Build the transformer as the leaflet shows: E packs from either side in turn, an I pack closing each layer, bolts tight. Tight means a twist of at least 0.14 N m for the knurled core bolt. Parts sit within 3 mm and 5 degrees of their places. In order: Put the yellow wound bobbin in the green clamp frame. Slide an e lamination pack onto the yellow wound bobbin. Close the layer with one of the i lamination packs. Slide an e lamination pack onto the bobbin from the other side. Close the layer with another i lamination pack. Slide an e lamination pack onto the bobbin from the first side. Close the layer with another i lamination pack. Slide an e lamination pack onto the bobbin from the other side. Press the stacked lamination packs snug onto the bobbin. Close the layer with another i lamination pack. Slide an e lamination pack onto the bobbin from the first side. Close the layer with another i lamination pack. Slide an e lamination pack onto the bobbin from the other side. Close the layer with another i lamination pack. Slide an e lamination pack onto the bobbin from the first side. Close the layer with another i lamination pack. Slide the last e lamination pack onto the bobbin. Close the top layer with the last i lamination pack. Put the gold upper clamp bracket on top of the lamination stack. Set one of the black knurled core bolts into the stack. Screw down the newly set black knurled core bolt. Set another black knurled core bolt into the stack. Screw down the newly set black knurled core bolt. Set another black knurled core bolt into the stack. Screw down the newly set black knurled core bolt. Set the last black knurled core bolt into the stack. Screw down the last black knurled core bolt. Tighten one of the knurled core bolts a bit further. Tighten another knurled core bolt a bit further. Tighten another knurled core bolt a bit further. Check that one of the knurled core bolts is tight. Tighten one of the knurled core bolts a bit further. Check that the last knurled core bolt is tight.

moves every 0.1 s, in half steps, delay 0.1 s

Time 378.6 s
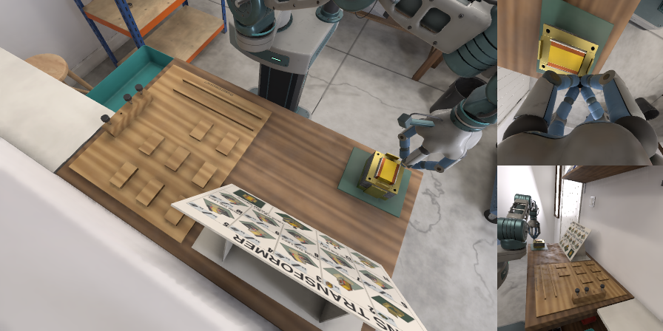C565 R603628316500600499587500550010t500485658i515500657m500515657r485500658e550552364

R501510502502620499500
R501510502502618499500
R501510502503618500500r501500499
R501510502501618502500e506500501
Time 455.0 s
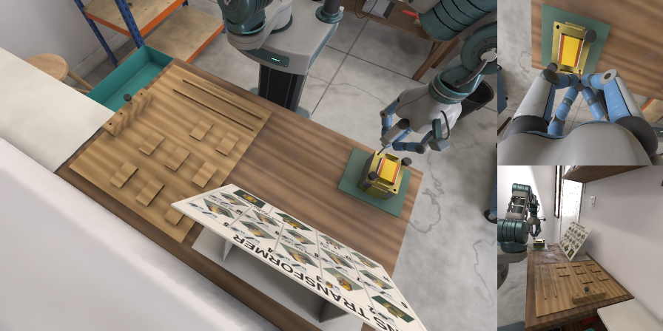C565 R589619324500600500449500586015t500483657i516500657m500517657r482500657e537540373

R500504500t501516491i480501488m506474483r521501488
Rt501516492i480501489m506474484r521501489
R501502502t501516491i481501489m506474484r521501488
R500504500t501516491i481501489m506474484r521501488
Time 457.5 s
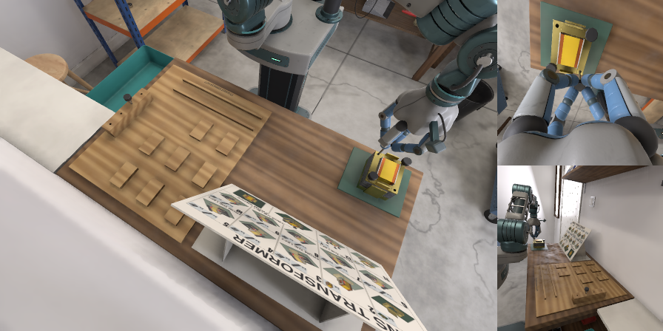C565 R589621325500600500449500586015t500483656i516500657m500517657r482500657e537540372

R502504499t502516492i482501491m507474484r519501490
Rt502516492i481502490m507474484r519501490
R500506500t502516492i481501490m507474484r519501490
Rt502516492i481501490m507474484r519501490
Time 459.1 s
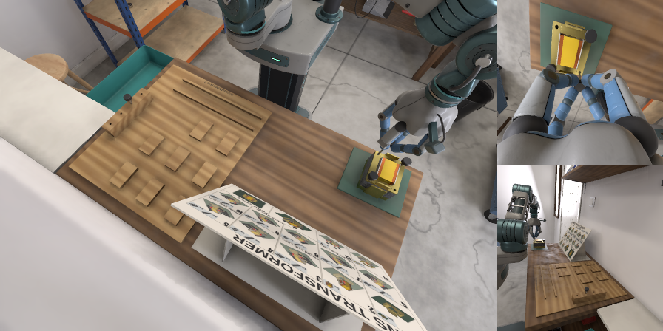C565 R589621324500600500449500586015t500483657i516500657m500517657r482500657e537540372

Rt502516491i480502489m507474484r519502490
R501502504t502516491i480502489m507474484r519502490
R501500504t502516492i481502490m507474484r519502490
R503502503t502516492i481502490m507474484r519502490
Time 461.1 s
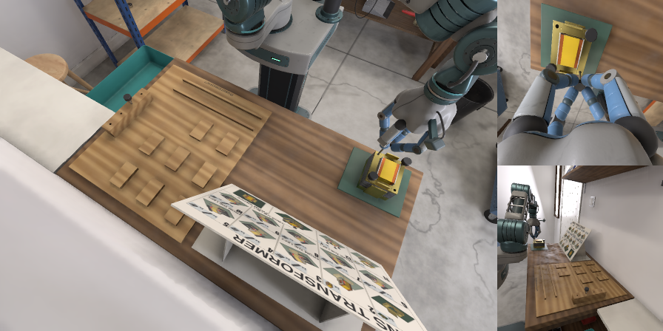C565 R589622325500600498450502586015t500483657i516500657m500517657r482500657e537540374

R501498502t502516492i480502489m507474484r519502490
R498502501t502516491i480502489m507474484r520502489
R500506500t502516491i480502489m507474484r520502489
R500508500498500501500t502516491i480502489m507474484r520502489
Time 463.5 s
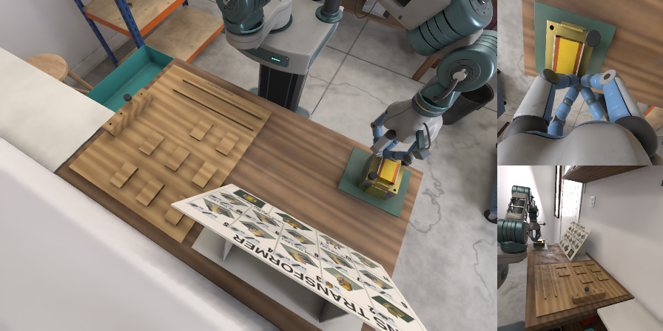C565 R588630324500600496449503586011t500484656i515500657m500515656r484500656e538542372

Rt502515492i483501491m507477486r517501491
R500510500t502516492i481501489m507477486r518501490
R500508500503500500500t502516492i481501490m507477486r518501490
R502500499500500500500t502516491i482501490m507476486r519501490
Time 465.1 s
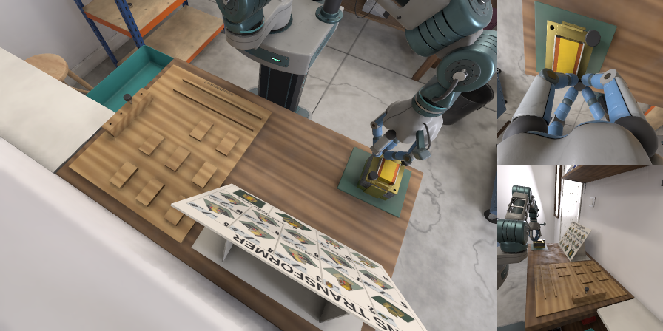C565 R588630324500600497450503586017t500482657i517500658m500517657r481500657e538542372

hold
Rt500498500r498500500
R500498500r501500500
R500492500503500500500i502500500r501500500
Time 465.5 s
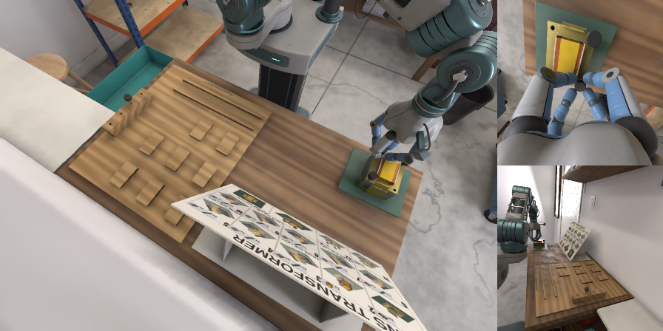C565 R589630324500600497450503586023t500479657i521500658m500521657r478500657e538542372

R499486498t500499500m500501500r500500501
R499482498503500500500r499500500
R500484500506500501500r499500500
R500490500m500501501
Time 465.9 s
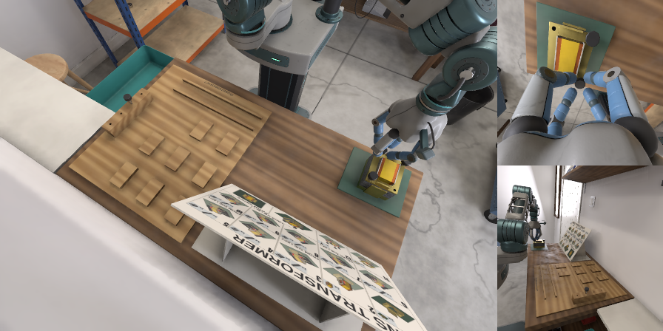C565 R589627324500600499450501586024t500478657i522500658m500522657r478500657e538542372

hold
hold
hold
Rt500504500i495500500m500495500r504500500
Rm500494500
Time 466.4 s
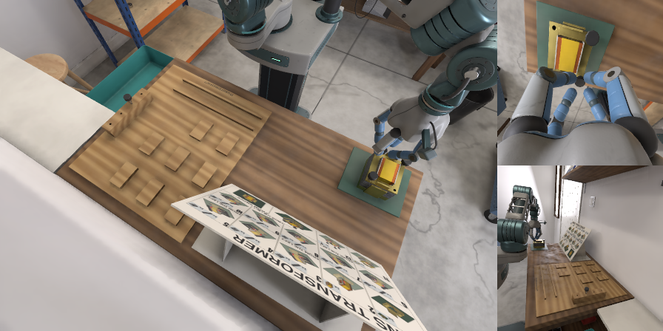C565 R589626324500600500450500586025t500478657i522500658m500523658r478500657e538542371

Rt500504500i495500500m500494500r504500500
Rt500504500i496500500m500496500r505500500
Rt500504498i493500496m500493496r507500497
Rt500501500i498500500m500498500r501500500
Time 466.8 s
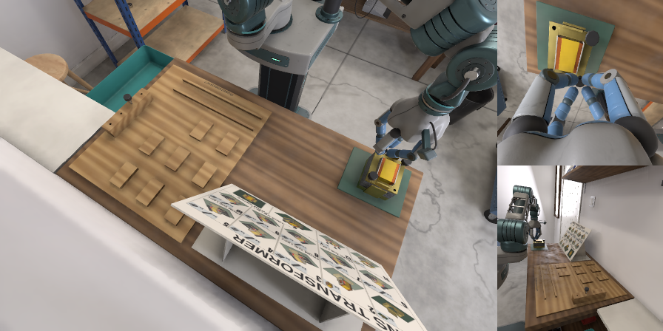C565 R589626324500600500450500586015t500483657i517500658m500516658r482500657e538542371

Rt500504499i492500497m500492497r506500497
Rt500510496i484500492m500484492r515500492
R500504500500514500500t500499501i502500501m500502501r498500501
R501512502500558500500t500497502r497500503
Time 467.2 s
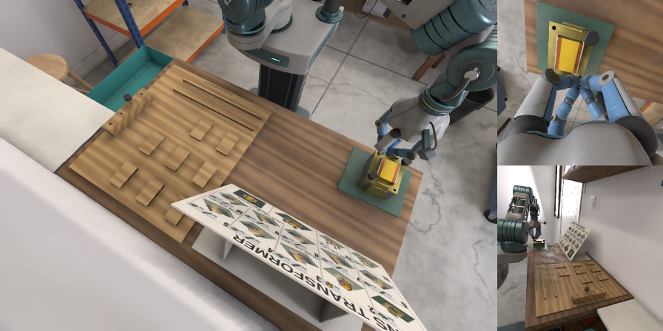C565 R589626324500600500450500586004t500488656i511500655m500510656r488500655e538542371

R501518502500598500500
R500512500500614500500m500503501
R500512500500618500500m500504502r499500501
R500512500500618500500i501500501e502506499
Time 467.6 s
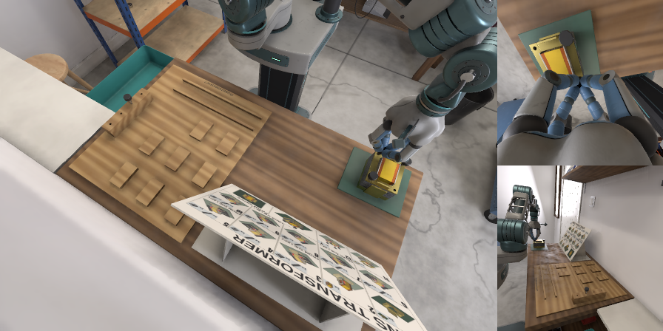C565 R589627324500600500508500600008t500485657i514500657m500512656r486500657e538541371

R500512500501618502500m500505503r498500501
R500512500501618502500i501500501
R500512500501618502500m500506504
R500512500500618500500m500507504
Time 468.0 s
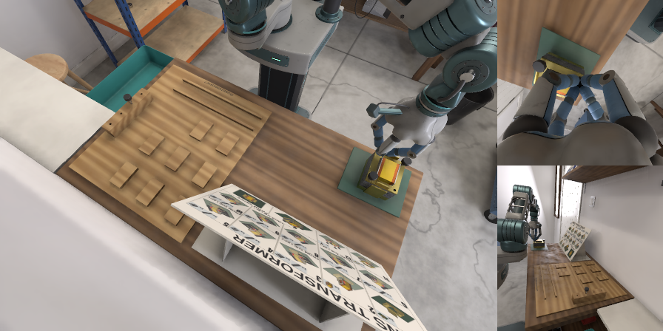C565 R589628324500600500582500557008t500485658i515500658m500512656r486500657e538541371

R499512498501618502500r497500501
R500512497501618502500m500508504
R500512497501618502500m500509505e503506497
R499512498500618500500t500501500m500510505
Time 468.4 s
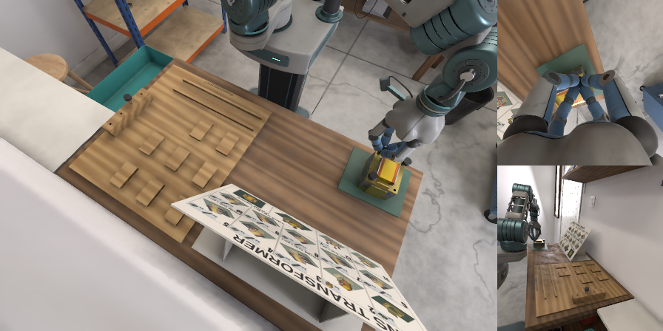C565 R589628324500600500596500473008t500485658i516500658m500511656r485500658e539539371

R499512498500616500500m500511505
R499512498503616500500i499500500m500512506
R499512498503618500500
R499512498501618502500t500501499i499500499m500513505r501500499
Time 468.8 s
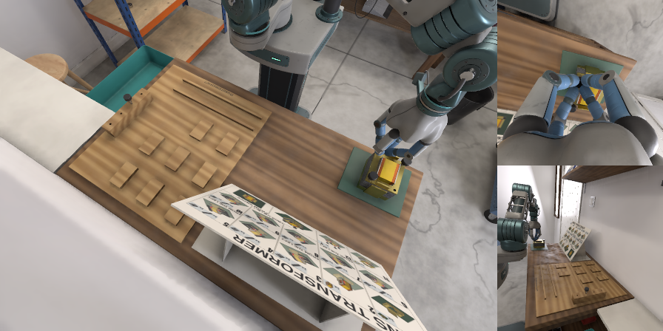C565 R589628324500600499541499409008t500485658i516500658m500512656r483500658e539539371

R499514498500618500500m500514505
R499514498500618500500m500514505
R499512498502618499500m500515507r502500500e502504496
R499512498503618500500m500514506r502500500e499508496
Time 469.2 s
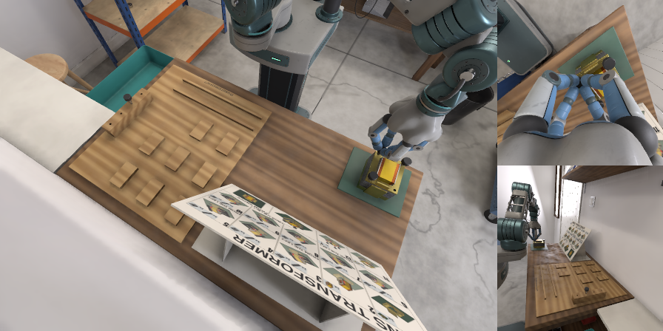C565 R589628324500600499456499410009t500485657i515500657m500513656r483500658e540538371

R497510500500618500500m500499500
R499510498500618500500m500492496
R499506498500618500500m500490496r502500499
R499498498500618500500i499500500
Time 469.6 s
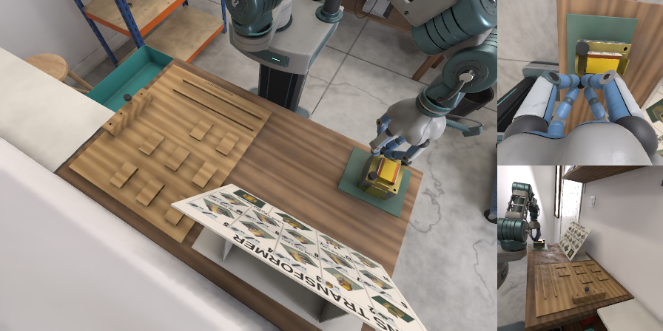C565 R589628324500600500403500477018t500485657i515500657m500522660r484500658e540538371

R500492500500604500500r503500499
R500494500500560500500t500500501m500497498
R500496500m500498499r501500500
hold
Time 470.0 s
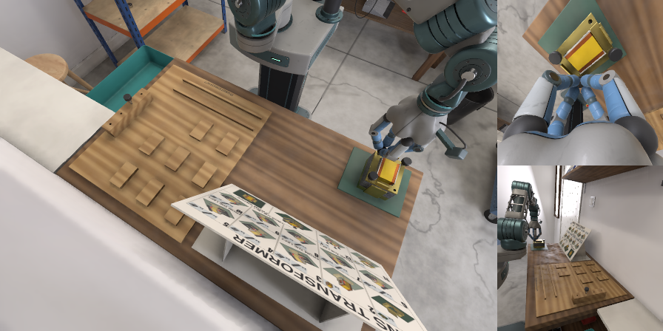C565 R589627324500600500411500545011t500486657i515500657m500516658r486500657e540536371

Rr499500500
R500500500500484500500r499500500
R498498501500442500500
R498498501500402500500
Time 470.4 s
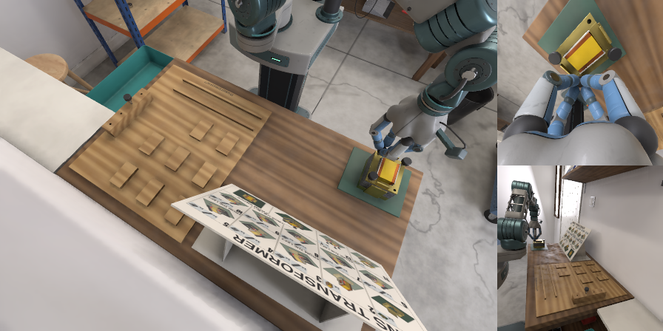C565 R589627324500600500409500541010t500485658i514500657m500515657r486500657e540536371

R498498501500386500500
R500500500500382500500e494512499
R500500500500382500500
R498500501500382500500
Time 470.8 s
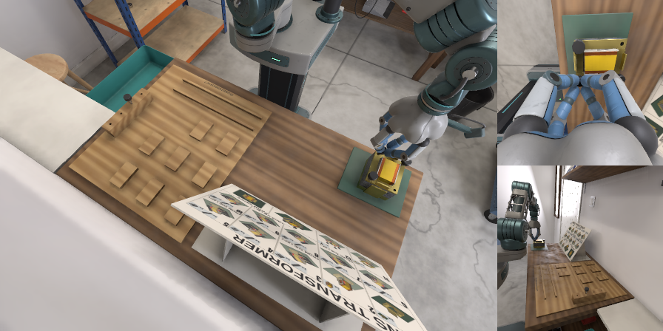C565 R589626324500600500407500464010t500485658i514500657m500515657r485500657e540537371

R500500500500382500500
R500500500500382500500
R500500500500384500500
R501500502500384500500
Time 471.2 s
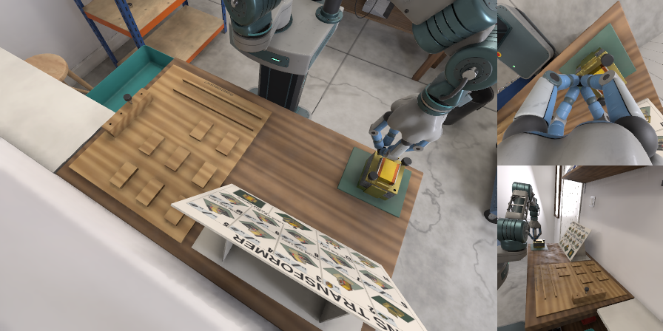C565 R588626324500600500469500405010t500485658i514500657m500515657r485500657e539538371

R500500500500382500500
R500500500500382500500
R498500501500382500500
R498500501500382500500e496508501
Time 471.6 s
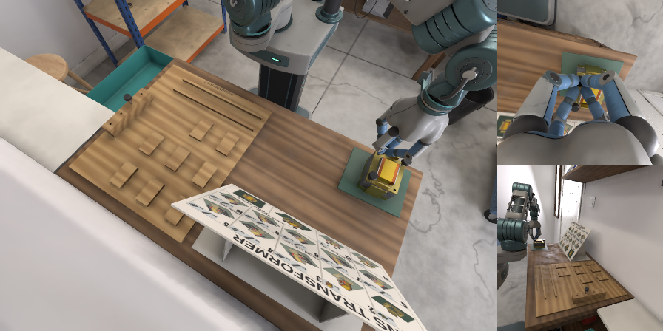C565 R589626324500600500553500415010t500485658i514500657m500515657r485500657e539538371

R500500500500384500500
R500500500498384501500
R500500500498382501500
R500500500500382500500
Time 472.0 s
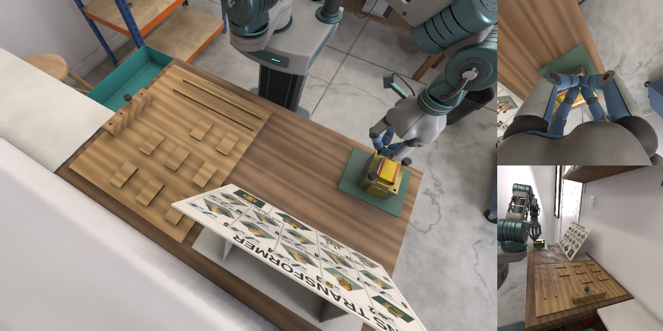C565 R589626324500600500599500487010t500485658i514500657m500515657r485500657e538539371

R500500500500384500500
R500500500500384500500
R501500502500382500500e496512501
R500500500500382500500
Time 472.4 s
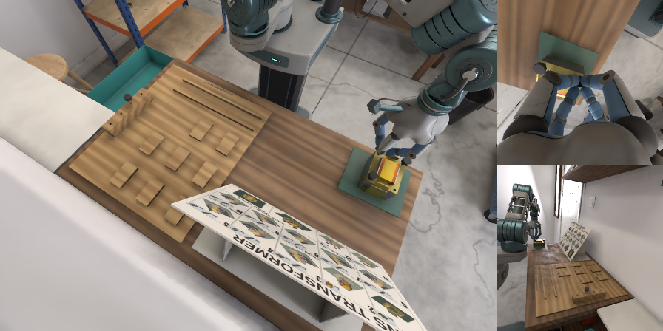C565 R589627324500600500573500568010t500485658i514500657m500515657r485500657e538540371

R497500500500382500500
R500500500499382498500
R500500500499384498500
R498502501500412500500
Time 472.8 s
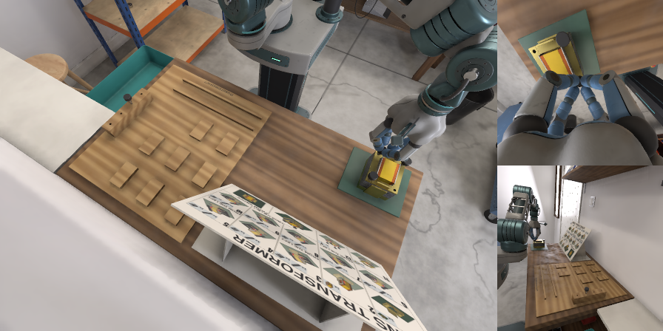C565 R589627324500600500493500600010t500485658i514500657m500515657r485500657e538541371

R500510500500500500500
R500516500500580500500
R498512501500612500500i501500500
R498510501500618500500t500500499m500501500e502506499
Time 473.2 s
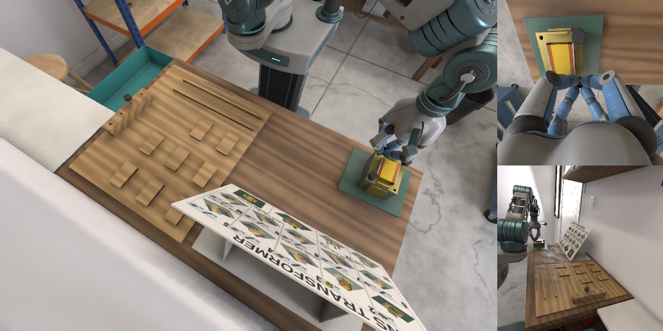C565 R589628324501600500485500599010t500485658i514500657m500515657r485500657e538541371

R498510501501620502500
R498508501501620502500i501500501m500501501r500500501
R500508500501620502500
R500508500500620500500
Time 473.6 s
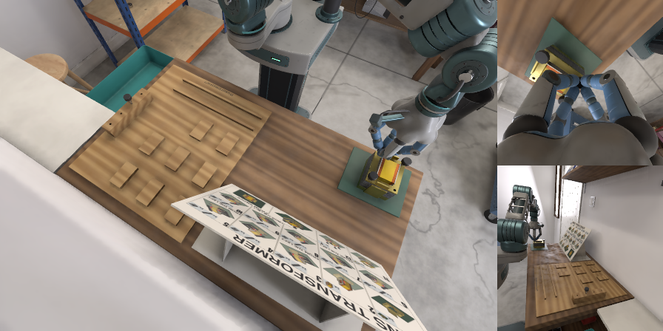C565 R589628324500600500566500575011t500485657i515500657m500515657r485500657e538541371

R498508501500618500500
R498508501503618500500
R498508501503620500500
R498508501501620502500t500501500e502506499
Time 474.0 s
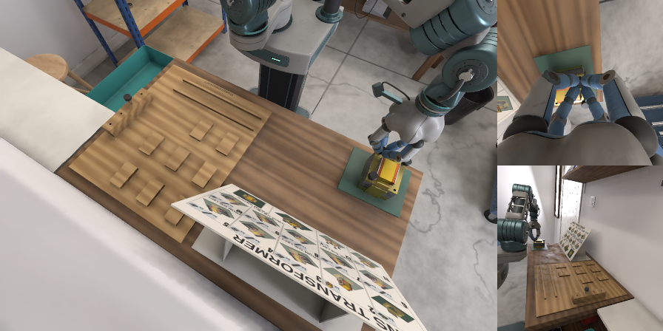C565 R589628324500600500599500485012t500485657i516500658m500515658r485500658e539539371

R498508501500618500500i499500500
R498508501500618500500
R500508500503620500500m500499500
R500508500503620500500t500501500
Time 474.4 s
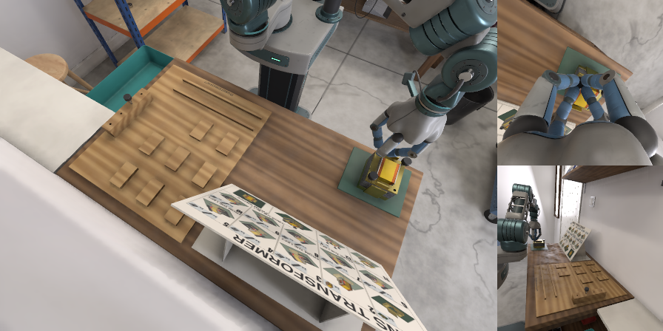C565 R589628324500600499561499421012t500485657i516500658m500516658r485500658e539540371

R500508500500618500500
R500510500500618500500
R500510500500618500500i499500500
R500510500500620500500
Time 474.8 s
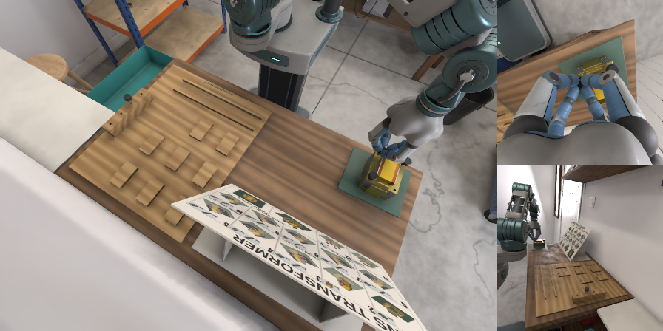C565 R589628324500600500477500403011t500485658i515500658m500515658r485500658e540538371

R500510500500620500500m500499499r500500499e502504499
R500510500500618500500
R500510500502618499500i499500500
R500506500502620499500
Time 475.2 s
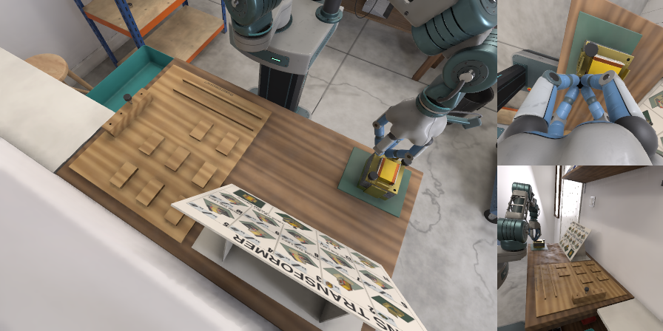C565 R589628324500600500411500455011t500485658i515500658m500516658r484500657e540538371

R498498501500620500500r501500500
R498492501501604502500m500498500
R498492501500560500500i498500499
R500496500500520500500i499500499m500499500
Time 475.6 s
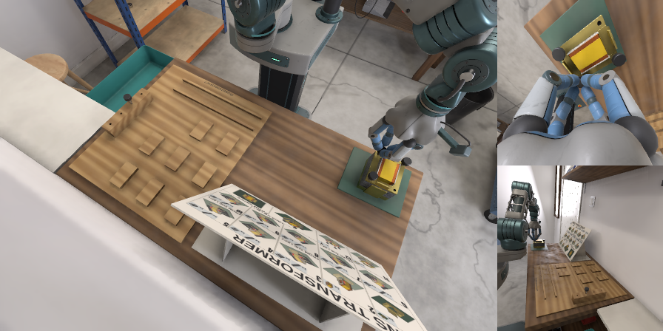C565 R589627324500600500407500537011t500485658i515500658m500515657r485500657e540536371

Rm500501500
Rt500499500i501500500m500501500
R500500500500484500500
R500500500500440500500
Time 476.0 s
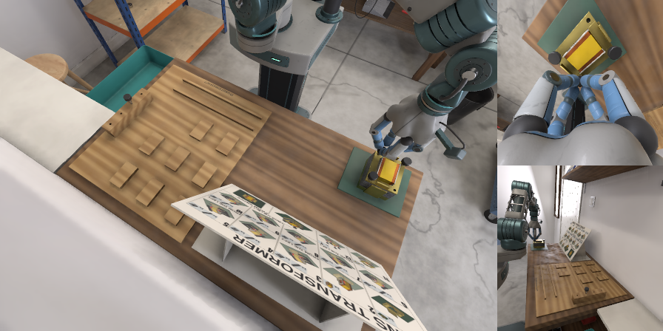C565 R589627324500600500411500546010t500486657i514500657m500515657r485500657e540536371

R500500500500402500500e494512499
R500500500500386500500
R498498501500382500500
R500500500500382500500
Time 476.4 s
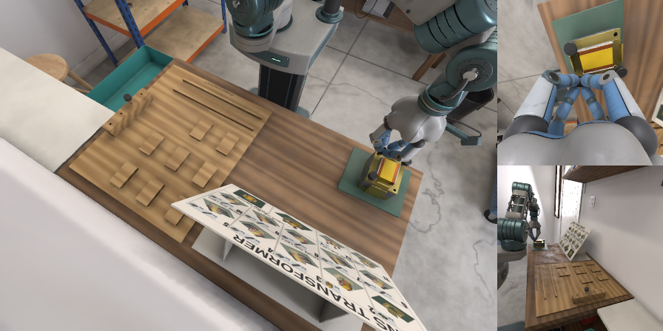C565 R589627324500600500401500485011t500485657i515500657m500515657r485500657e540538371

R500500500500382500500
R499500498500382500500
R500500500500382500500
R501500502500384500500
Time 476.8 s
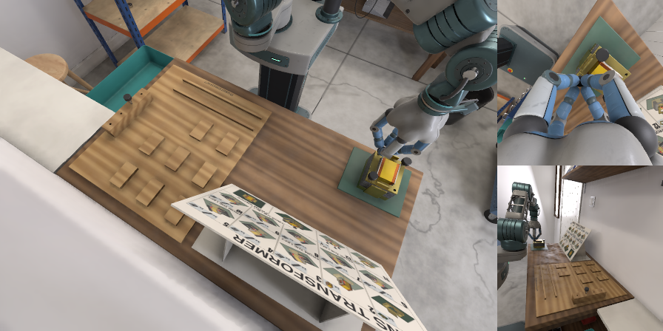C565 R589627324500600500449500414011t500485657i515500657m500515657r485500657e540538371

R501500502500384500500
R500500500500382500500e497508500
R500500500500382500500
R497500500500382500500
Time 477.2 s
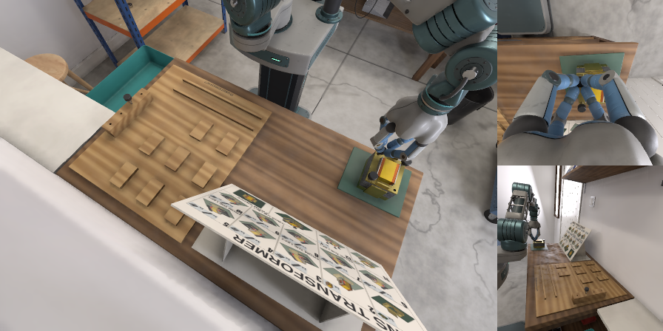C565 R589627324500600500533500406011t500485657i515500657m500515657r485500657e539539371

R500500500500382500500
R500500500501384502500
R500500500501384502500
R500500500500382500500e497508500
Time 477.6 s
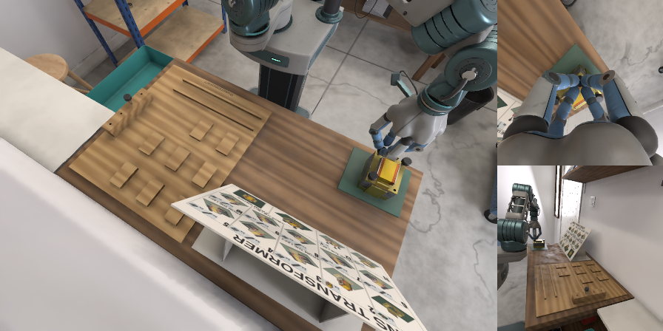C565 R589627324500600500594500466011t500485657i515500657m500515657r485500657e539539371

R500500500499382498500
R498500501500384500500
R500500500498384501500
R500500500500382500500
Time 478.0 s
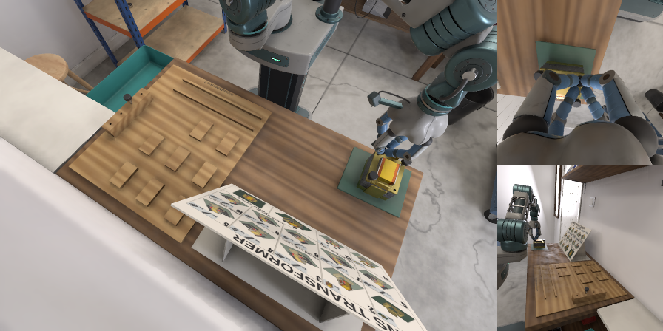C565 R589627324500600500586500551011t500485657i515500657m500515657r485500657e538540371

R498498501500382500500
R500500500500384500500
R500500500500384500500e497506503
R500500500500382500500
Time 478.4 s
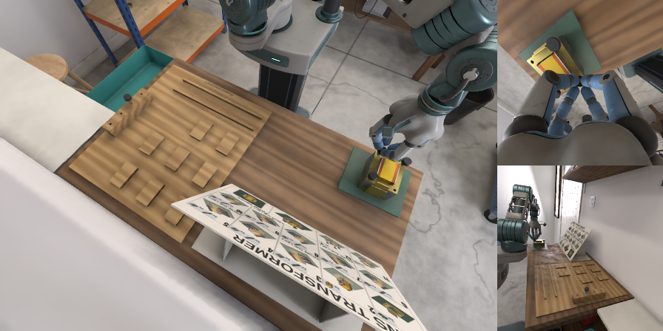C565 R589627324500600500505500600011t500485657i515500657m500515657r485500657e538541371

R500502500499410498500
R501510502499500498500
R498516501500580500500
R499512498500612500500e500508497
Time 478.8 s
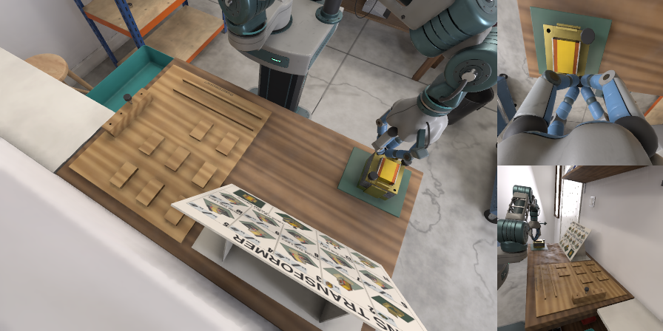C565 R589628324500600500466500594011t500485657i515500657m500515657r485500657e538542371

R500510500500620500500
R500510500500620500500
R500510500501620502500t500501500
R500510500503620500500
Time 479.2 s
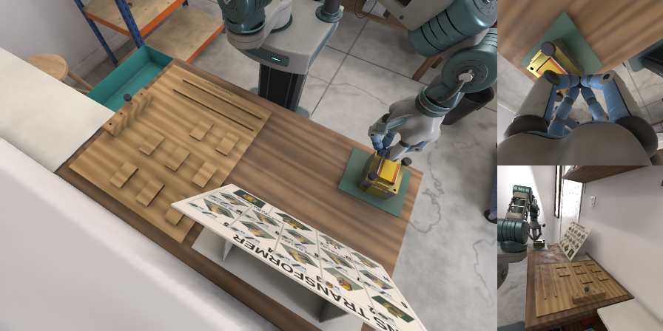C565 R589628324500600499549500587011t500485657i515500657m500515657r485500657e538541371

R500510500502618499500
R500508500500618500500i501500501r500500501
R500508500501620502500
R500510500501620502500e502506499
